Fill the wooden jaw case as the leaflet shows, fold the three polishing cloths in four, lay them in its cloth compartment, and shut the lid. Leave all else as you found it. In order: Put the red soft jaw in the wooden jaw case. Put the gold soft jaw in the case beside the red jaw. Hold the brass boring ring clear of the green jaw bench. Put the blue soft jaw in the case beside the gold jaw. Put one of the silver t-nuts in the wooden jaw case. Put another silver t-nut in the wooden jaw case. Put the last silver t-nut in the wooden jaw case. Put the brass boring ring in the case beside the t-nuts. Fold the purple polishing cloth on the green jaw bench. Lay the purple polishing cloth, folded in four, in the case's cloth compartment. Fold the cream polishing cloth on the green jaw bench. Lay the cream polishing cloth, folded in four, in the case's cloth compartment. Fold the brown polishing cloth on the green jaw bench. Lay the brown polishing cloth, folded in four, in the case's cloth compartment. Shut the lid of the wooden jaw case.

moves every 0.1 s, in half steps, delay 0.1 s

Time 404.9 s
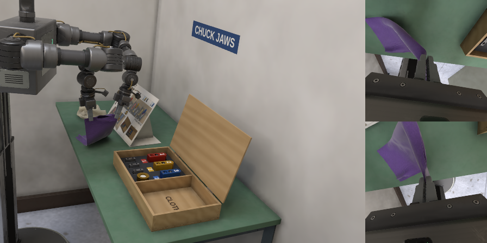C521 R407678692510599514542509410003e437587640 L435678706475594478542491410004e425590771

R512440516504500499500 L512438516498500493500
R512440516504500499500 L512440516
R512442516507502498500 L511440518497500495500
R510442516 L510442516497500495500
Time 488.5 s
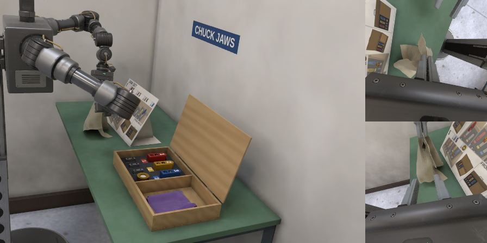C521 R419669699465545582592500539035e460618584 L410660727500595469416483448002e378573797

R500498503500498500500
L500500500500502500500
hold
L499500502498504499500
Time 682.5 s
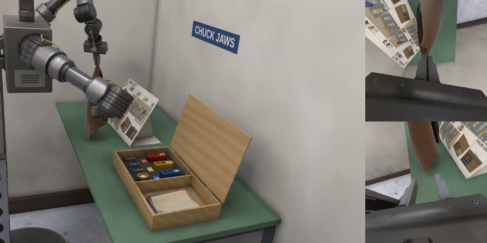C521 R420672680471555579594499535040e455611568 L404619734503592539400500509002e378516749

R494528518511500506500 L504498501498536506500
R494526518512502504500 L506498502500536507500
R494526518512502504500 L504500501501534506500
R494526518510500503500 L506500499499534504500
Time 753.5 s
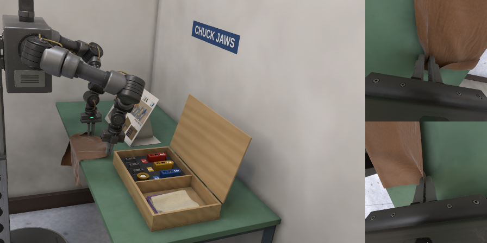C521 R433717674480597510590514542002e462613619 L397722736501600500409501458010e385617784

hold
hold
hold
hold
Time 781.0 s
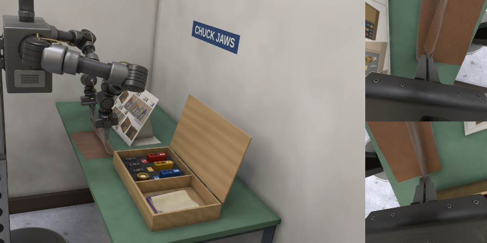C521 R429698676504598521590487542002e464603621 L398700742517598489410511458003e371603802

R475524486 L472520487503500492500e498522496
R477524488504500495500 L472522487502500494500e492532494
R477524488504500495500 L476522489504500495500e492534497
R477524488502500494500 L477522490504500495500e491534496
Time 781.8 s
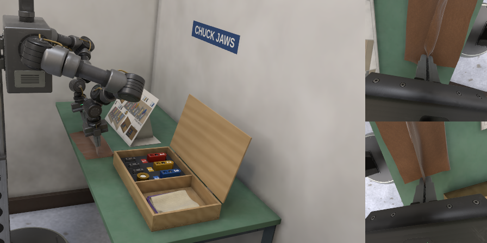C521 R420707671511596524589479542002e461614624 L389708737525596492411520459003e368613801

R484524491502500497500 L482522491
R489524492 L486522492502500497500
R489524492 L489520494
R488522493500500497500 L488520496
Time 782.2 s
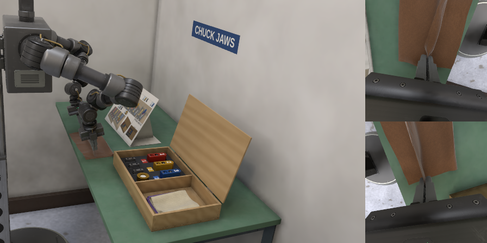C521 R417711670513596525588477541002e459619623 L386712736528596494412523459003e366619800

R486522495 L488520496500500497500
R486520495502500497500 L486520495501500496500
R489518494 L488518496
R492516494e492512497 L492516494
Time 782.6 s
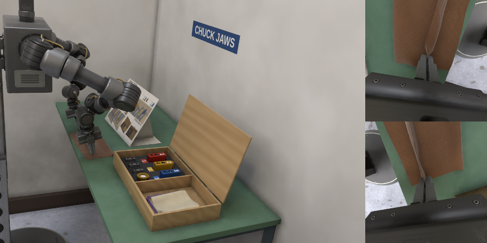C521 R415715669515596525588476541002e458624623 L383716735529595494412525459003e362623801

R495512496501500498500e496508502 L495510496501500498500
R497510498 L495508496
hold
hold
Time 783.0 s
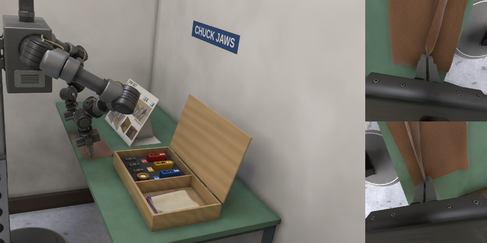C521 R414718668516595526588474541002e457626622 L382718734531595495412526460003e359626800

hold
R497500498499500502538 L498500499499500502537
R494500498 L495500496
R491500496498500503500 L491502496499500504500
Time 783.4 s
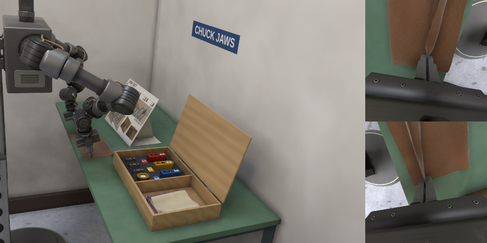C521 R413718668515595526588474541006e457626622 L382718734530595495412526459003e359626800

R488500496498500503500 L485502494498500506500
R485500494498500506500 L482500491496500509500
R482502491497500508500 L478500489496500509500
R480502490496500509500 L477500488496500509500
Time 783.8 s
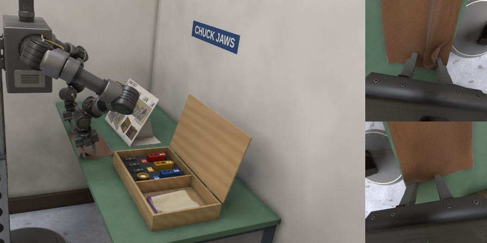C521 R411718667513596525588477541040e456627622 L379719733527596493411522459040e360626800

R478502489494500511500 L475502486496500509500
R478500489494500511500 L477502488496500509500
R478500489494502511500 L477500488496500509500
R480498490496500509500 L477500488497500508500
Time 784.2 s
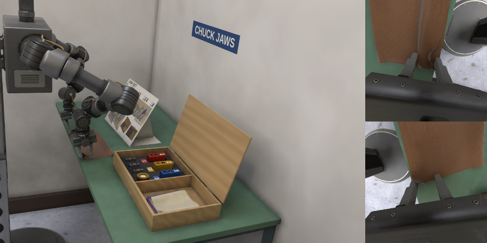C521 R407719665507597522589484542040e456627622 L375719731521597491410516458040e362626799

R480496490496500509500 L477500488497500508500
R483492490496500509500 L477498488497500508500
R484488491496500509500 L480494490497500508500
R489482494497500508500 L484488491497500508500
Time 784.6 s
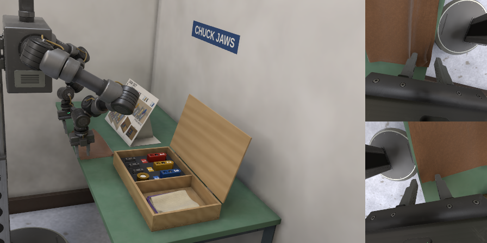C521 R404718663501598519590491542040e456627622 L371719728516598488410510458040e363627798

R492478494498500506500 L488482493497500508500
R495474496498500506500 L491474496497500508500
R497472498 L494470498
R497470500496500505500 L497466498496500505500
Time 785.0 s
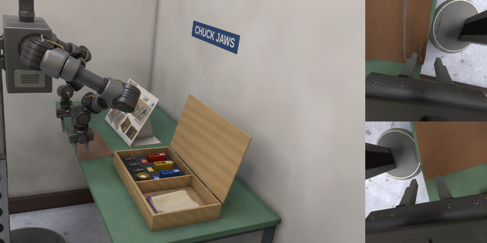C521 R402714662497598518591495542040e458624623 L368716727512598486409505458040e366625797

R496470499 L497466498496500505500
R496474499498500503500 L497468498496500505500e526464499
R496478499499500504500 L497474498499500504500e529470494
R498484499 L498480499
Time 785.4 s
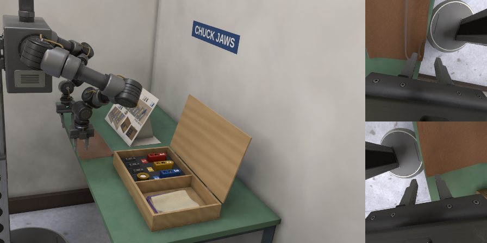C521 R401709662494599516591498542040e459619625 L368709727509598484409502458040e369619798

R501490498 L498488499500500503500
hold
L498498499
hold
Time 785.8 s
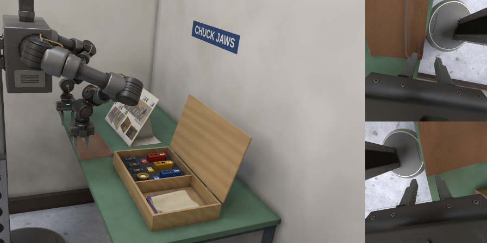C521 R401707662493598516591500542040e460617625 L367707726507599484409500458040e372616797

hold
hold
R500498500499502502510 L503496502500496500510
R500498503499504502500 L508494506502492501500
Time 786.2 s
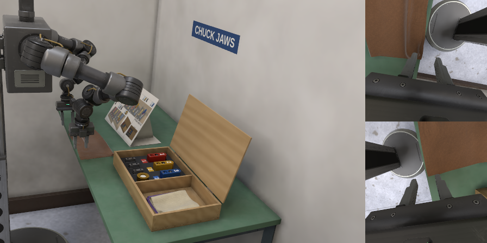C521 R401707662493598516591500542040e460617625 L367707726507599484409500458040e372616797

R500498507497508500500 L516488509502486501500
R500498510498512499500 L520484513503478502500
R502496514497516500500 L528476516505470504500
R502496517497520500500 L533474519506466505500
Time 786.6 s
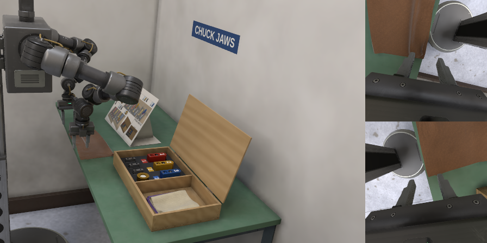C521 R401706663493599515593501537050e459617628 L370704728508599487415500448050e376611796

R501496518497522500500 L534472521506466505500
R500496520497524500500 L536472522506464505500
R500494520497526500500 L533472522504464505500
R500494520496524499500e493486540 L532474521504464505500
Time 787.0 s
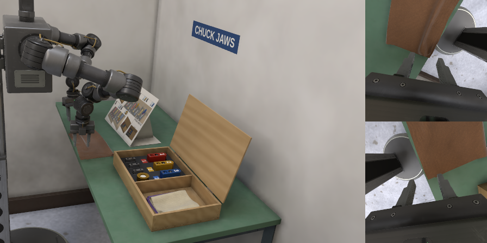C521 R402706666495599514597502525050e458616632 L376700732507599492426500432050e381605794

R500496520496524499500e494486538 L528478519504464505500
R502496521496524502500 L525482516503462502500
R503496520496524502500 L519488514503464502500
R501494518497524500500 L516494512500464503500
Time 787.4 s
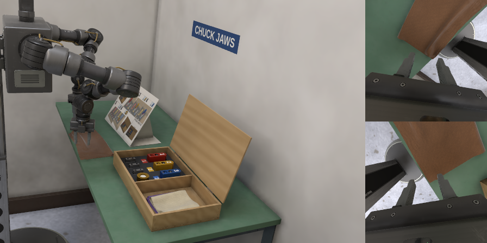C521 R402705670497599512600502509050e457614639 L381695735506600495445499417050e383597793

R498494519496524499500 L514496511500464503500
R500496520496524499500 L513498512499462502500e499486502
R502496521496524499500 L513498512499462502500
R501496518497524500500 L514498511499464502500
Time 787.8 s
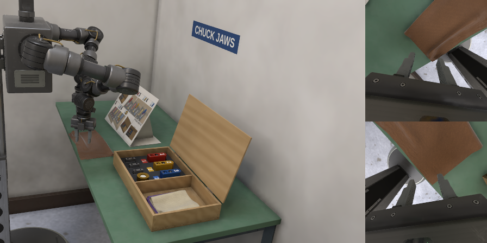C521 R402704674498599510600503493050e456612644 L384694738505600497466499406050e383595793

R501494518496524502500 L513498510500464503500
R500494520496524502500 L513496510500464503500
R500494520497524500500 L513496510500462503500
R500496520497524500500 L513498512499464502500
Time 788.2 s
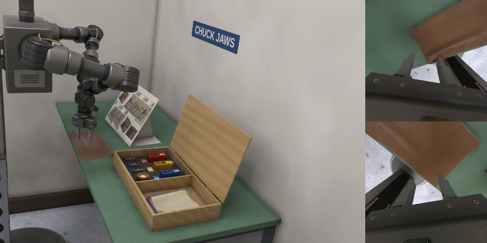C521 R402703677499600508597503478050e454611648 L387694740504600498489499401050e383593794

R500496520497524500500 L513498512500464500500
R500496520496524499500 L512498511500464500500
R501494518496524499500 L513496510500462503500
R501494518496524502500 L513498510500462503500
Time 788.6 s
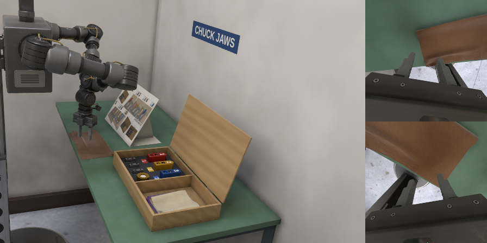C521 R402702681500600506593503463050e453610651 L389694742504600499513499401050e382592795

R501496518496524502500 L514498511500462503500
R500496520497524500500 L513498510499464502500
R500496520497524500500 L513498510499464502500e499490502
R500494520497524500500e490488520 L512498511499464502500
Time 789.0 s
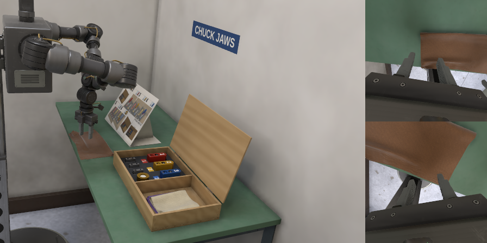C521 R402701685500600503586502448050e451609654 L392693744502600500537499407050e382591795

R501496518496524499500e491478526 L513496510500462503500
R500496517496522499500e490468530 L514496511500462503500
R499496514497520500500e490476523 L511498508499468502500
R500496513497516500500 L508498509500472500500
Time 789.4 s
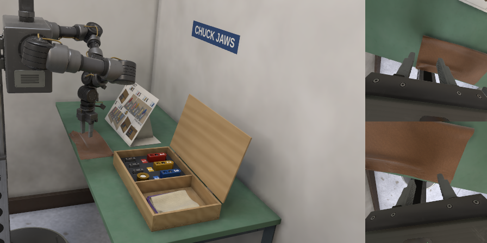C521 R403701688500600501577501436050e449606659 L394693746501600500558500419050e382590795

R500498510499512502500 L506498505500480500500
R500498507499508502500 L505498504500486500500
hold
L503500500500496500500
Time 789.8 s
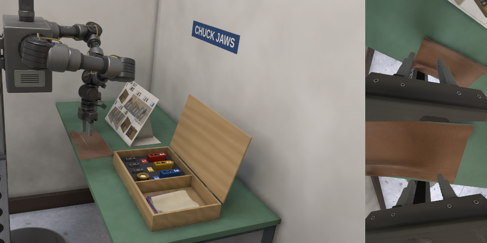C521 R402700690499600500571500429050e448604660 L396692747500600500569500428050e381589796

L500500500
hold
hold
B500500496
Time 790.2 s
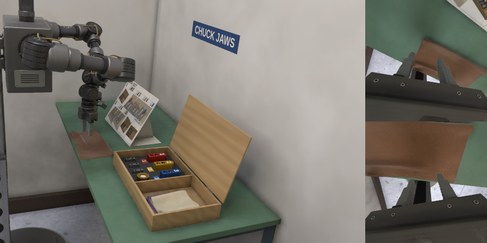C521 R402700690499600500571500429050e448604660 L396692747500600500571500429050e381590796

B500500484
B500500466
R502500497 L504500495 B500500449
B500500436
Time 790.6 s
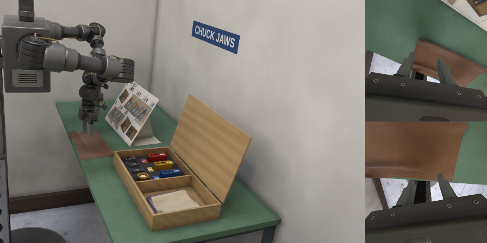C521 R405700685499600500565500424050e448604651 L403693742501600500565499424050e392590792

R503500495 B500500429
B500500430
B500500435
B500500446
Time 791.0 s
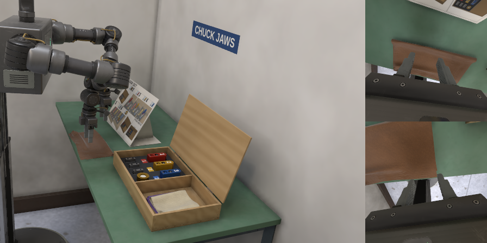C521 R409700668499600500548501413050e444604627 L418692725500600500548500413050e417590776

B500500459
B500500479
hold
R499500504 L499500504
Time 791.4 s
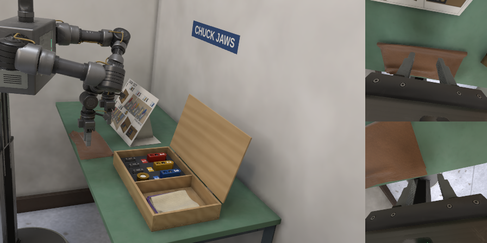C521 R409700662499600500541501409050e442604619 L423692718500600500541500409050e426590769

hold
hold
hold
hold
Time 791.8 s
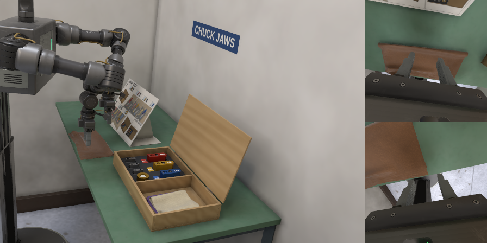C521 R409700663499600500542500409050e441604619 L422692719500600500542500409050e425590770

R500504500
R499510504500498500500
R496520507500496500500
R495528509500494500500
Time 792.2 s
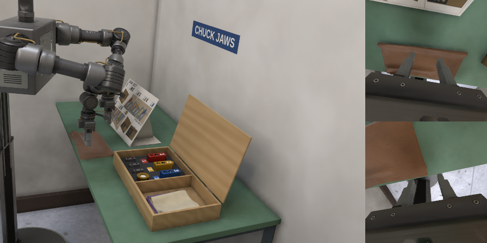C521 R409702664499600500543500410050e441606620 L422692718500600500542500409050e425590770

R495536511500492500500
R495542511501492498500
R494544513501492498500
R494542513501492498500
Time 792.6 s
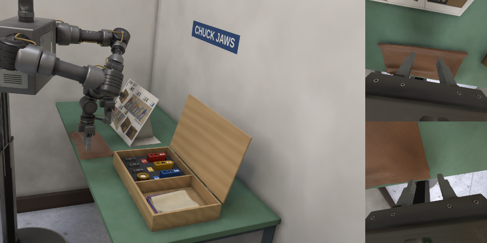C521 R408708665500600500547500411050e440610621 L422692718500600500542500409050e425590770

R497538512500494500500
R498536506500496500500
R499532502
R500528500
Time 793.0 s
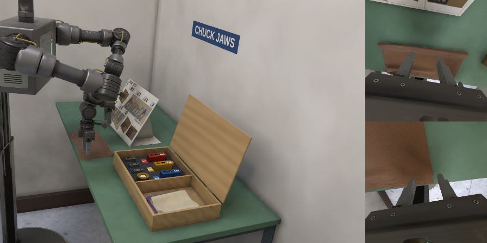C521 R407715667500600500550500413050e437615623 L422692719500600500542500409050e425590770

R500524500
R498520499
R498514499
R500510500
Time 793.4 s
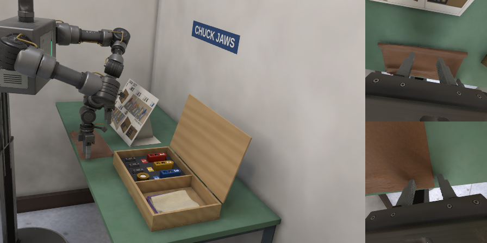C521 R407720667500600500550500413050e436619623 L422692718500600500542500409050e425590770

hold
R500502500
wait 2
R499502502500498500500
R499506502e497510495
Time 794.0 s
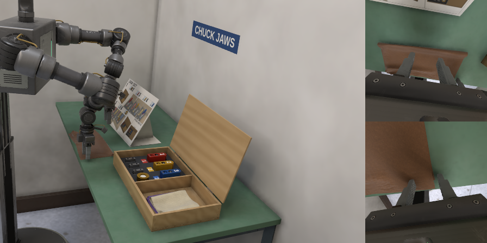C521 R407721667500600500550500413050e436620623 L422692718500600500542500409050e425590770

R499508502e495520490
R500508500e494524486
R500506500501500498500
hold
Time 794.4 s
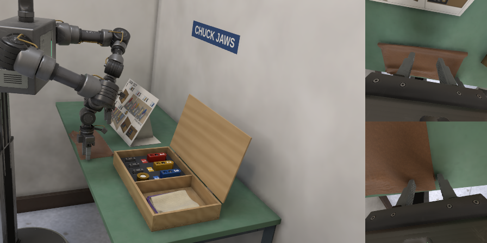C521 R407722668500600500551500414050e435623622 L422692718500600500542500409050e425590770

hold
R500502500500500500500
hold
hold
hold
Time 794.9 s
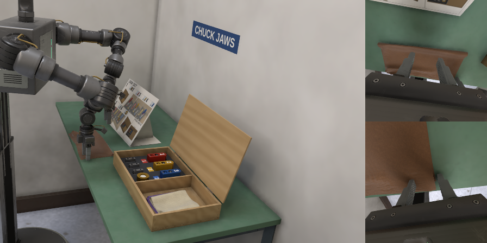C521 R407722668500600500551500414050e435623621 L422693718500600500542500409050e425590770

R498504499500500500497
R498506501
R495506503498502499500
R495506503
R497506503498500499497
